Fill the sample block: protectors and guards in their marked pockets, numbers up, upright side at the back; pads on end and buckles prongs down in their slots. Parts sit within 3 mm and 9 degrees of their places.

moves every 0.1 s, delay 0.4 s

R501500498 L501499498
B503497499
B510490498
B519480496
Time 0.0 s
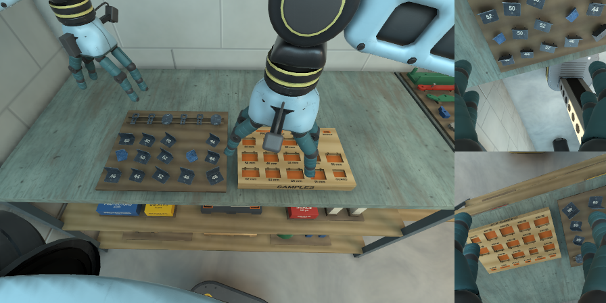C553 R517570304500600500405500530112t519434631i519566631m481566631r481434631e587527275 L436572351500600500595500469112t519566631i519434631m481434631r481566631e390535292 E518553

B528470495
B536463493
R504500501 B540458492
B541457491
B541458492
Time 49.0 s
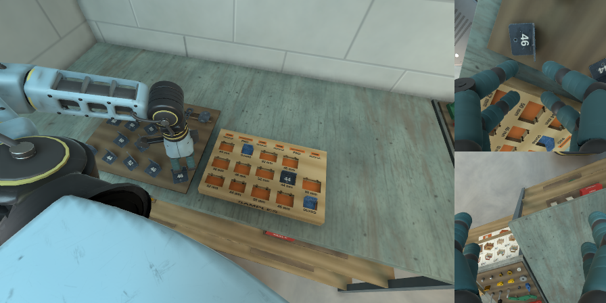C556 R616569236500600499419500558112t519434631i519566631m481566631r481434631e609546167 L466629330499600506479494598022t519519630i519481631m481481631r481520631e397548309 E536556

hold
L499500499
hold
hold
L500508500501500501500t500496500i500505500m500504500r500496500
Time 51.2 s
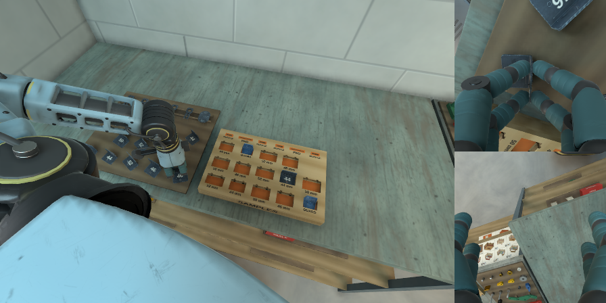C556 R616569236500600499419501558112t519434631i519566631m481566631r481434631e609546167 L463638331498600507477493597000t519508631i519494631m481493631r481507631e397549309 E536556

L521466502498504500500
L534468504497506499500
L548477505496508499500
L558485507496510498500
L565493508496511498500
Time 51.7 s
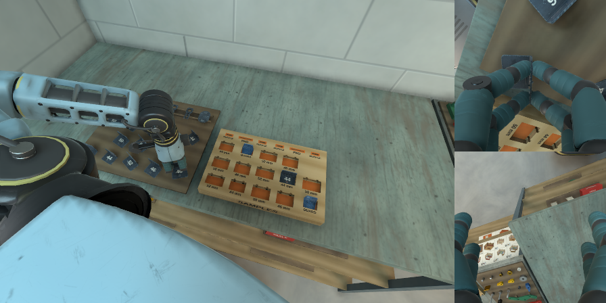C556 R616569236500600499419501558112t519434631i519566631m481566631r481434631e609546167 L465629331499600507478493597000t519507630i519495631m481494630r481506630e397548308 E536556

L568496508495511498500
L568498507495511498500
L568499507495512497500e563509535
L568500507496512497500e563507529
L568500507496512497500
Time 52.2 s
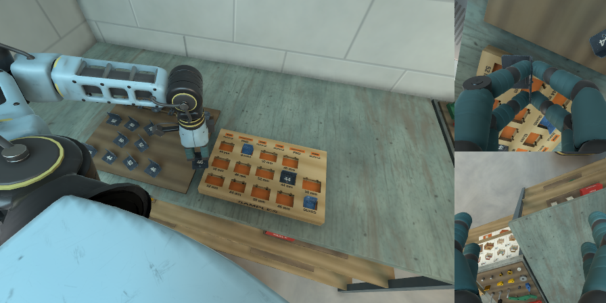C556 R616569236500600499419501558112t519434631i519566631m481566631r481434631e609546167 L485622334500600501490499599000t519507630i519495631m481494630r481506630e413554326 E536556

L568499508496511497500
L568500508496511497500
L568500508496511497500
L567501508496511497500
L562506507496511497500
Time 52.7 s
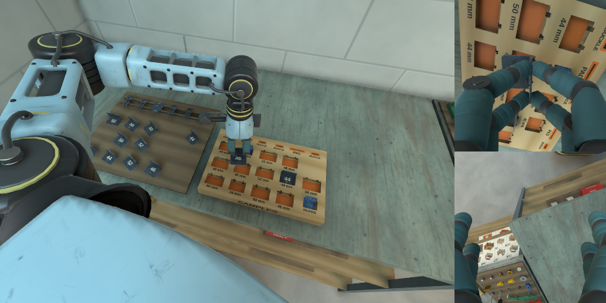C556 R616569235500600499419501558112t519434631i519566631m481566631r481434631e609546166 L513621337502600494506506600000t519507630i519495631m481494630r481506630e438558337 E536556

L555512506497509497500
L541519505498507497500
L526524504499504498500
L513523503
L504518502501501499500
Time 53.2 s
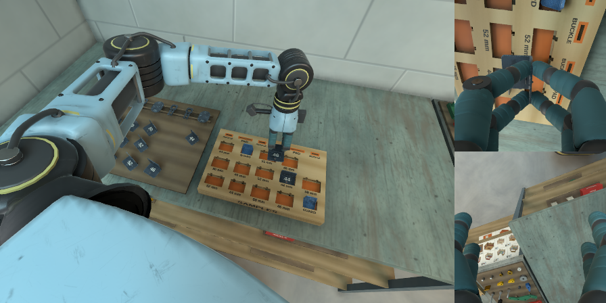C556 R615569235500600499419501558112t519434631i519566631m481566631r481434631e608546166 L539622340503599486521513597000t519507630i519495631m481494630r481506630e464561338 E536556

L501511501
hold
hold
hold
hold
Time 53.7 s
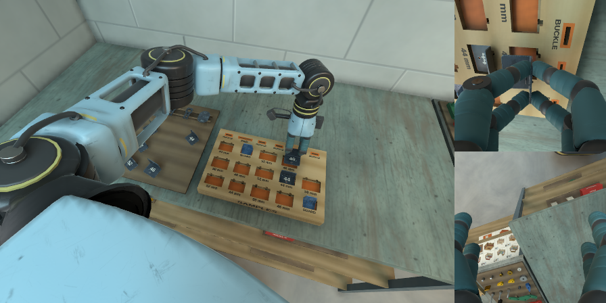C556 R615569235500600499419500558112t519434631i519566631m481566631r481434631e608546166 L549630341504599484527514595000t519507630i519495631m481494630r481506630e472564336 E536556

L497501500499499500500
L496502500498498501500
L496504500
L497505500499498501500
L498504500
L498503500
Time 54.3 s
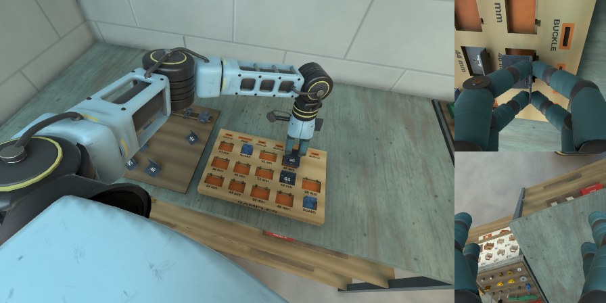C556 R615569235500600499419500558112t519434631i519566631m481566631r481434631e608546166 L548631341504599484526514595000t519507630i519495631m481494630r481506630e472565336 E536556

L497502501500500500500
L497501502500501501500
L498501502500502502500
L500501502500502504500
L501501503501501505500
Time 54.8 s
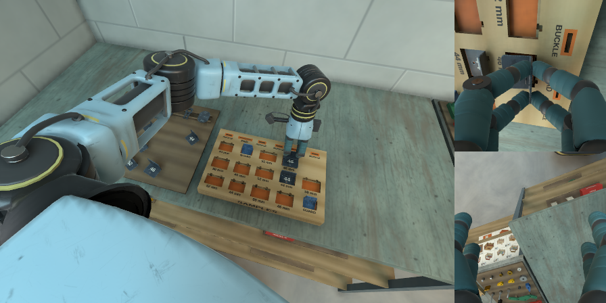C556 R615569235500600499419500558112t519434631i519566631m481566631r481434631e608546166 L548633341503599483524516596000t519507630i519495631m481494630r481506630e472566335 E536556

L501501503503500504500
L500502499509500501500
L499502495515499498500
L498501494514499498500
L498501496509500498500
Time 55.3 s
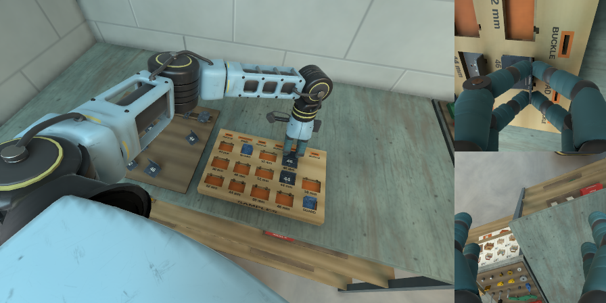C556 R615569235500600499419500558112t519434631i519566631m481566631r481434631e608546166 L548634342498599484525516595000t518507630i519495631m481494630r481506630e475565334 E536556

hold
hold
hold
hold
Lt500491496i500514493m500513493r500487494
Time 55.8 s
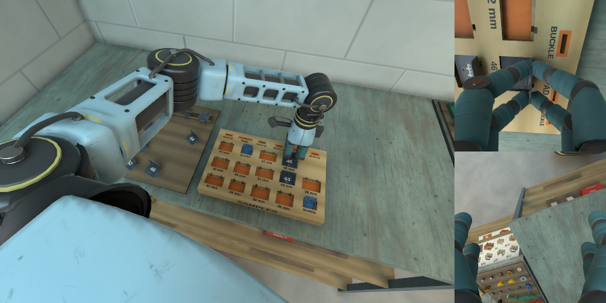C556 R615569235500600500419500558112t519434631i519566631m481566631r481434631e608546166 L548634341500600498525502597000t518507630i519495631m481494630r481506630e473564335 E536556

Lt500497499i500505498m500505498r500496498
L499499500t500501500i500499500m500499500r500501500
Lt500503500i500497500m500497500r500503500
Lt500505500i500495500m500495500r500505500
Lt500512500i500486499m500488500r500512500
Lt500509500r500510500
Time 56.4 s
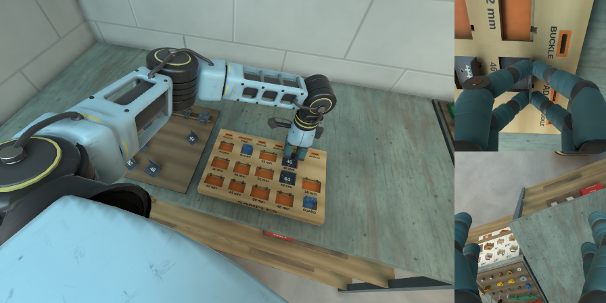C556 R615569235500600499419500558112t519434631i519566631m481566631r481434631e608546166 L548635341500600499525501597000t518508631i519494631m481493631r481508631e473564335 E536556

Li500491500m500492500
hold
hold
hold
hold
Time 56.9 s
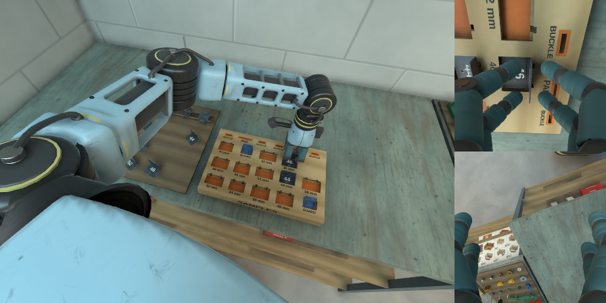C556 R615569235500600499419500558112t519434631i519566631m481566631r481434631e608546166 L548634341500600499525501597023t518519631i519480631m481481631r481519631e473564335 E536556

L499498500
L499497500
L499496500
L498493499
L498490499
L496484500
L493480502500501500500
L482480505501504500500
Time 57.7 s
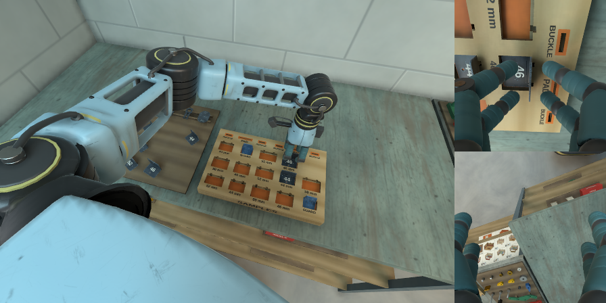C556 R615569235500600499419500558112t519434631i519566631m481566631r481434631e608546166 L548633341500600499525501597023t518519631i519480631m481480631r481519631e473564336 E536556

L469483509501507500500
L455488513501510499500
L443492516501512499500
L435496519501514499500
L431498520502515499500
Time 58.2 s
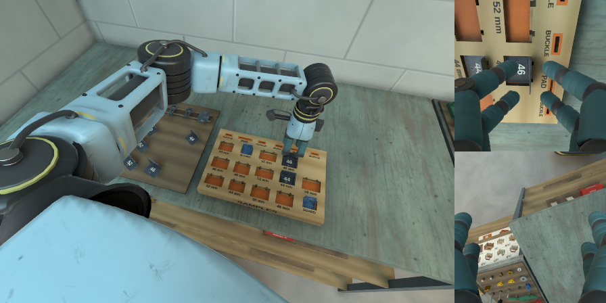C556 R615569235500600500419500558112t519434631i519566631m481566631r481434631e608546166 L544627343500600500528500596023t518519631i519480631m481480631r481519631e468561338 E536556

L430499520502516499500
L429500520502516499500
L429500520501516499500
L429500520501516500500
L429500520502516500500
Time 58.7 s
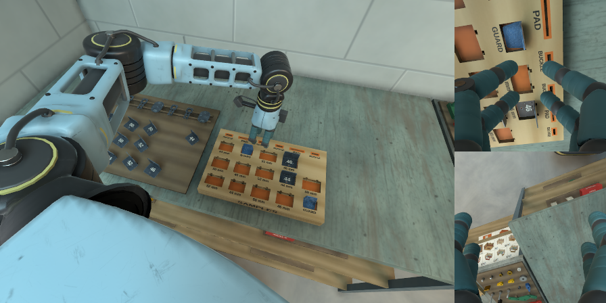C556 R616569235500600500419500558112t519434631i519566631m481566631r481434631e608546166 L520625350502600502546497589023t518519631i519480631m481480631r481519631e443558338 E536556

L430501520502516499500
L432505520502515499500
L437509518502514499500
L448515515502512500500
L460519511501509500500
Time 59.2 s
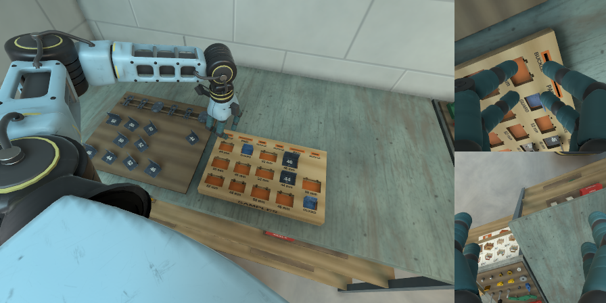C556 R616569235500600499419500558112t519434631i519566631m481566631r481434631e609546166 L492625359505600503564494576023t518519631i519480631m481480631r481519631e419555330 E536556

L475519507501506500500
L486516503
L494510501
hold
L499502499
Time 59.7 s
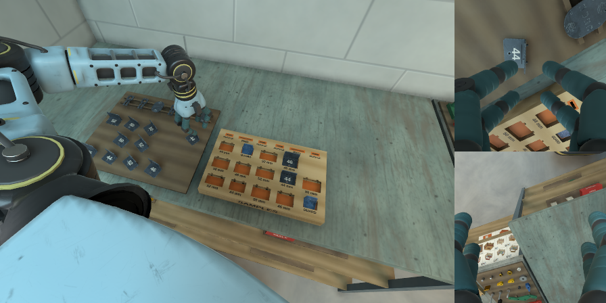C556 R616569235500600499419500558112t519434631i519566631m481566631r481434631e609546166 L472632365507600504576492565023t518519631i519480631m481480631r481519631e408553322 E536556

hold
hold
hold
hold
hold
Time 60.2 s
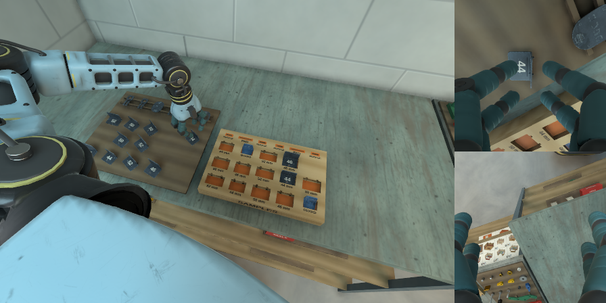C556 R616569235500600499419501558112t519434631i519566631m481566631r481434631e609546166 L471634365506600505576492565023t518519631i519480631m481480631r481519631e408554321 E536556

L500499499
L501499499
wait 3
L501507499t500496500i500505500m500504500r500496500
L502515499501500500500
L502519500t500496500i500505500r500496500
L501517500t500496500i500505500m500504500r500496500
L500511500t500496500i500505500m500504500r500496500
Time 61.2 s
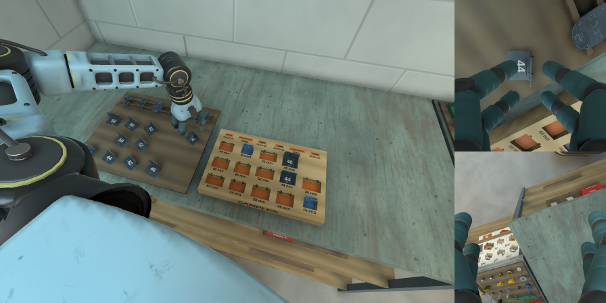C556 R616569235500600499419501558112t519434631i519566631m481566631r481434631e609546166 L471634365506600505576492565023t518519631i519480631m481480631r481519631e408554322 E536556

Lt500496500i500505500m500504500r500496500
Lt500496500i500505500m500504500r500496500
Lt500496500i500505500m500504500r500496500
Lt500496500i500505500m500504500r500496500
L500500499t500496500i500505500m500504500r500496500
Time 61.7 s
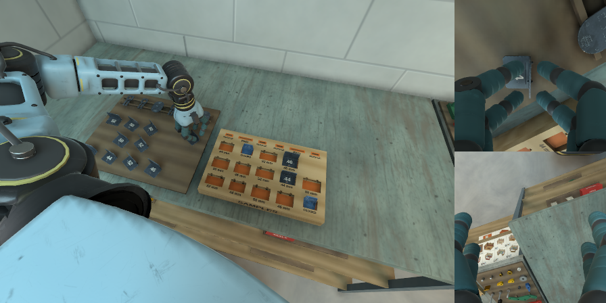C556 R616569235500600499419501558112t519434631i519566631m481566631r481434631e609546166 L472640365506600505576492564009t518513631i519488631m481486631r481513631e410555323 E536556

Li500501500m500504500r500496500
Lt500501500m500504500r500496500
L499498499t500498499i500505498m500502499r500498499
L499494499t500493496i500513494m500509495r500491495
L499488499t500488494i500519490m500516491r500484491
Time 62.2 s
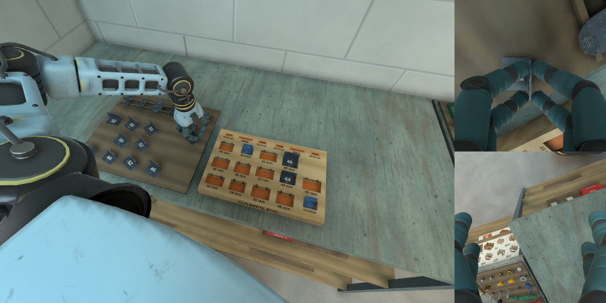C556 R616569235500600499419501558112t519434631i519566631m481566631r481434631e609546166 L472640365506600505576492564000t518508631i519492632m481492631r481508631e410555323 E536556

L500481499t500487493i500520489m500518490r500482490
L503472496500499500500t500488494m500517491r500483491
L507466491499497500500
L516465480497493501500t500488495
L524468469495488501500
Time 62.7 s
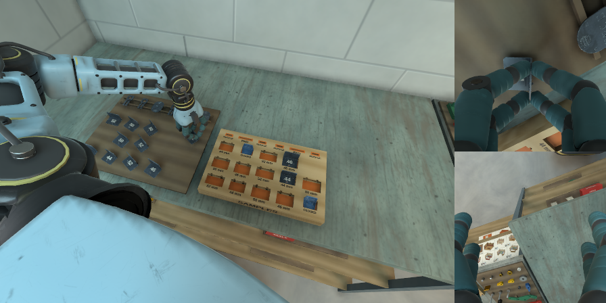C556 R616569235500600499419501558112t519434631i519566631m481566631r481434631e609546166 L472636365506600505576492565000t518507630i519494631m481494630r481506630e409555322 E536556

L533477458493484502500e511497511
L539486450492481502500
L542493446491480502500
L543497444491479502500
L544499443491479502500
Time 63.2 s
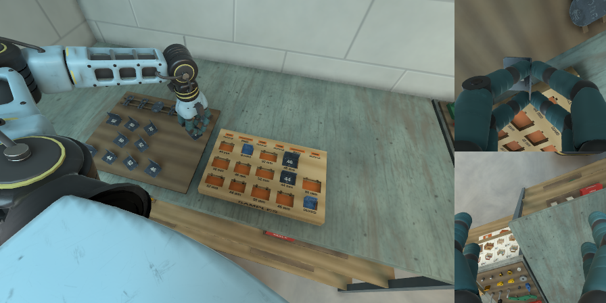C556 R616569235500600499419501558112t519434631i519566631m481566631r481434631e609546166 L479625357505600502568495573000t518507630i519494631m481494630r481506630e409553323 E536556

L544501444491479502500
L541505447491480501500e536508519
L536510452492482501500
L527518463494486501500
L518523474496491500500
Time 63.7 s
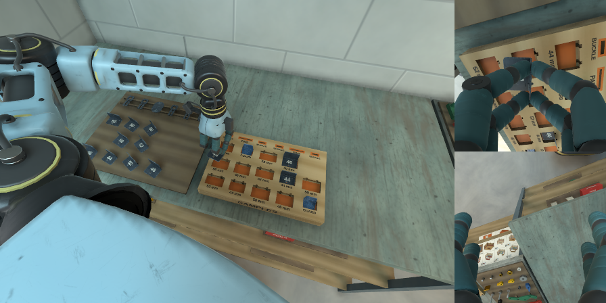C556 R616569235500600499419501558112t519434631i519566631m481566631r481434631e609546166 L498624333503600491542507590000t518507630i519494631m481494630r481506630e420556330 E536556

L509523486497495500500
L504518494
L501512497
L500506499
hold
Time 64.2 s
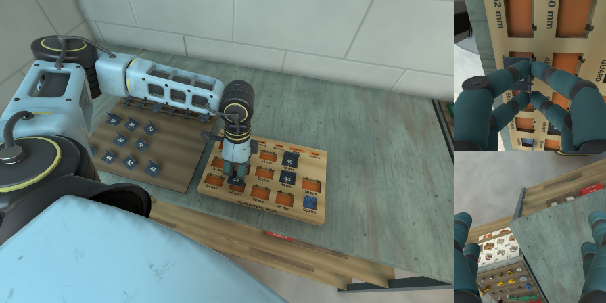C556 R616568235500600499419500558112t519434631i519566631m481566631r481434631e608546166 L507630321504599485528514595000t518507630i519494631m481494630r481506630e430559335 E536556

hold
hold
hold
hold
hold
L498500500
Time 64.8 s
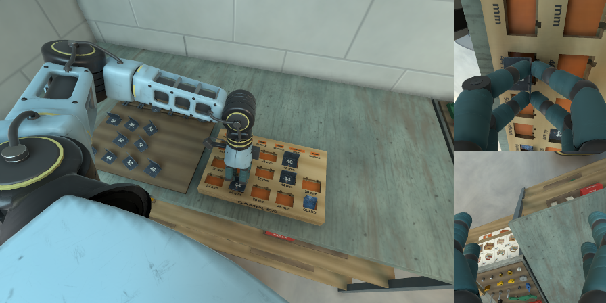C556 R616568235500600499419500558112t519434631i519566631m481566631r481434631e609546166 L508633320504599484527514595000t518507630i519494631m481494630r481506630e431560335 E536556

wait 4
L500500499499499500500
L500502499498499501500
L500504499
L499505500499499501500
L499504500
L498503500
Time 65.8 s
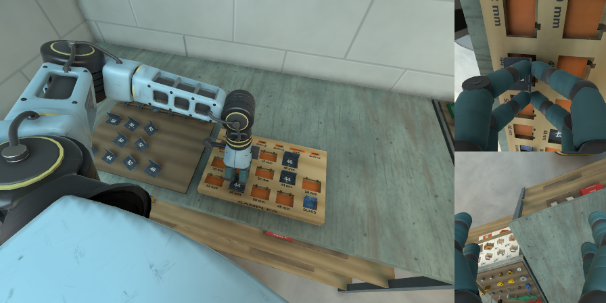C556 R616568235500600499419500558112t519434631i519566631m481566631r481434631e609546166 L508633320504598483527515595000t518507630i519494631m481494630r481506630e431560335 E536556

hold
L497501501500501501500
L498501502500502502500
L500501503500502504500
L501502503501501505500
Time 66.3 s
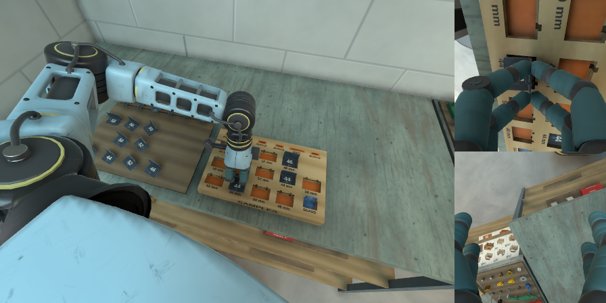C556 R616568235500600499419500558112t519434631i519566631m481566631r481434631e609546166 L507635320503598482526517595000t518507630i519494631m481494630r481506630e432561335 E536556

L501502503503500504500
L500502499510500502500
L499502496515499499500
L499502495514499498500
L499501497509500498500
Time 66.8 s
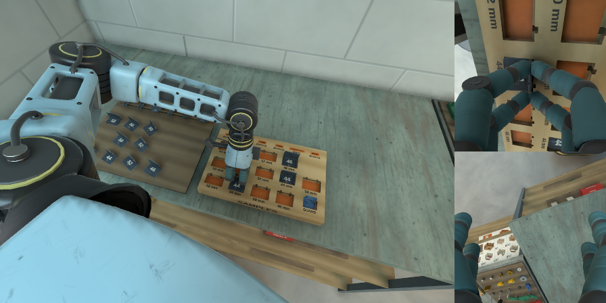C556 R616569235500600499419500558112t519434631i519566631m481566631r481434631e608546167 L507635321498598482527517595000t518507630i519494631m481494630r481506630e434562336 E536556

hold
hold
hold
hold
Lt500491496i500515493m500513494r500487494
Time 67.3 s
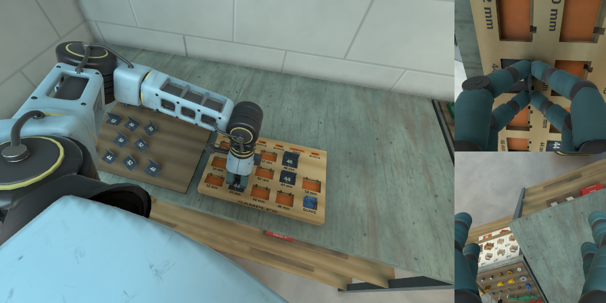C556 R616568235500600499419500558112t519434631i519566631m481566631r481434631e609546167 L508636321499600498526503597000t518507630i519494631m481494630r481506630e435562336 E536556

Lt500497499i500505498m500504498r500496498
Lt500501500i500499500m500499500r500501500
Lt500503500i500497500m500497500r500503500
Lt500505500i500495500m500495500r500505500
Lt500512500i500487499m500487500r500512500
Lt500510500m500490500
Li500492499r500508500
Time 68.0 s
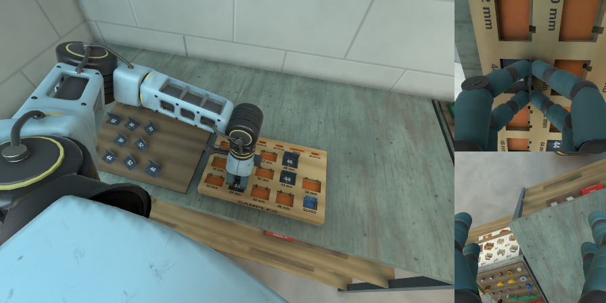C556 R616568235500600499419500558112t519434631i519566631m481566631r481434631e609546166 L508636321499600498526502596000t518508631i519492632m481492630r481508631e435562336 E536556

Li500497500m500497500
hold
hold
L499499499
L499498499
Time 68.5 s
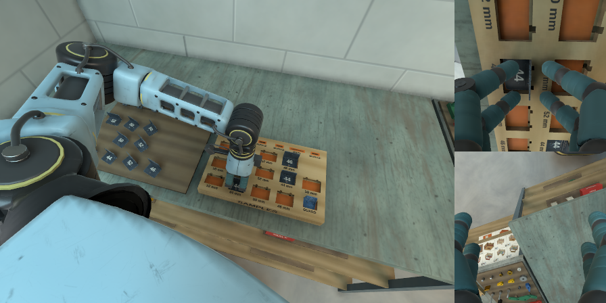C556 R616568235500600499419500558112t519434631i519566631m481566631r481434631e609546166 L508636321499600498526502596023t518520631i519480631m481480630r481520631e435562336 E536556

L499497500
L499496500
L499494500
L499490499
L498484500
L495479500
L486477503500501500500
L474478505501503500500
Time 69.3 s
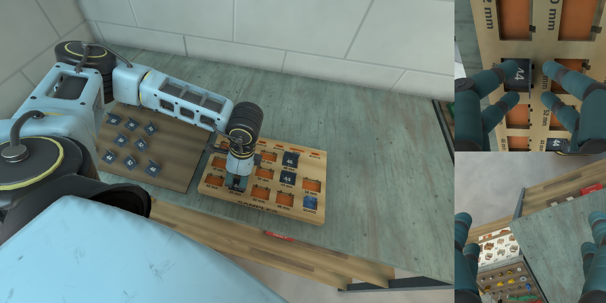C556 R616568235500600499419500558112t519434631i519566631m481566631r481434631e609546166 L508635321499600498526502596023t518520631i519480631m481480630r481520631e435561336 E536556

L459483509502505499500
L446489511502507499500
L437494513502508499500
L433497514502508499500
L432499514502508499500
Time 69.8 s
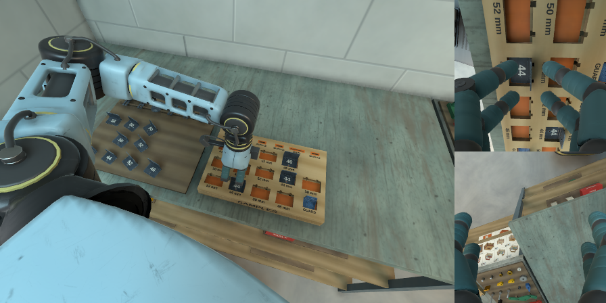C556 R616569235500600499419500558112t519434631i519566631m481566631r481434631e608546166 L503627322500600499528501596023t518520631i519480631m481480631r481520631e426557334 E536556

L431499514503508499500
L431500514503508500500
L431501514503508500500e460483435
L433503514503508500500e470487438
L438506513503508499500
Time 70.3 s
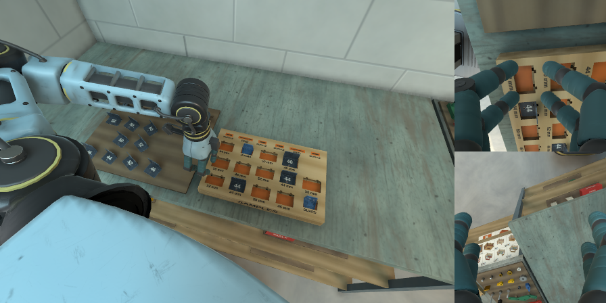C556 R616568235500600499419500558112t519434631i519566631m481566631r481434631e609546167 L475625328502600502539497592023t518520631i519480631m481480631r481520631e401551315 E536556

L448511510502507499500
L459514508502505500500
L473515505
L485513503501502501500
L493509501
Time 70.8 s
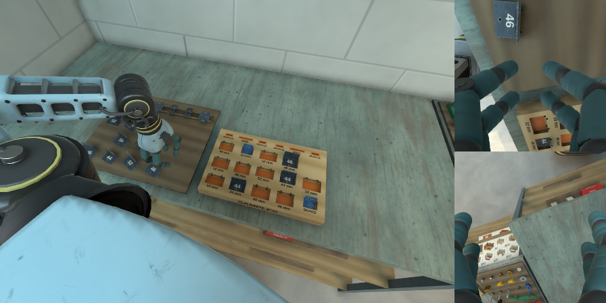C556 R616569236500600499419500558112t519434631i519566631m481566631r481434631e609546167 L450627334504600505549494587023t518520631i519480631m481480631r481520631e389545291 E536556

hold
hold
hold
hold
L500499500
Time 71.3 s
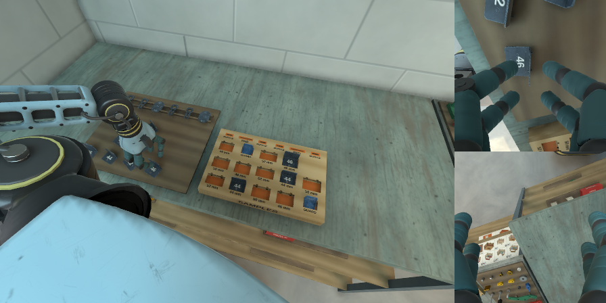C556 R616568236500600499419501558112t519434631i519566631m481566631r481434631e609546167 L443631335504600506551493586023t518520631i519480631m481480631r481520631e388543288 E536556

L500501500t500496500i500505500m500504500r500496500
L500507500
L501514500500501500500t500496500i500505500
L501518500t500496500i500505500m500504500r500496500
L501517500t500496500i500505500r500496500
L500512500t500496500i500505500m500504500
Lt500496500i500505500r500496500
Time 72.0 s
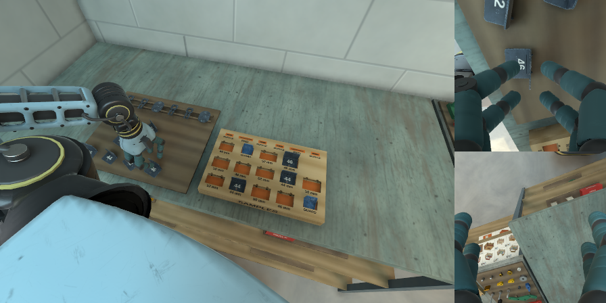C556 R616569236500600499419500558112t519434631i519566631m481566631r481434631e609546167 L443633336504600506552493585016t518516631i519484631m481483630r481517631e388544290 E536556

Lt500496500i500505500m500504500r500496500
Lt500496500i500505500
Lt500496500i500505500m500504500r500496500
Li500501500r500496500
Lt500501500m500504501
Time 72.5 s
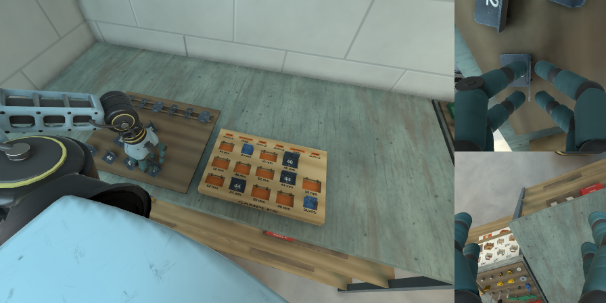C556 R616568236500600499419501558112t519434631i519566631m481566631r481434631e609546167 L444638336504600505552493585004t518511631i519491631m481488630r481512631e389544293 E536556

Lm500504501r500496501
L499497499t500497499i500505498m500502499r500498499
L500494500t500491496i500512494m500508495r500491495
L500488500t500487494i500519490m500516490r500484490
L501482499t500487494i500520489m500518490r500482490
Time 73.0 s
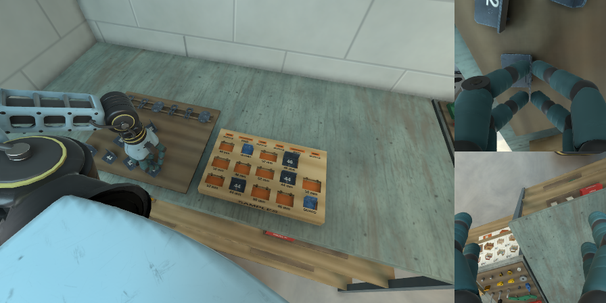C556 R616569236500600499419501558112t519434631i519566631m481566631r481434631e609546167 L444638336504600506552493585000t518509631i519493632m481492632r481508631e389544293 E536556

L504473498m500517491e496499487
L510467496r500484491
L522465494499498500500
L535469490498497500500
L549477487496496500500
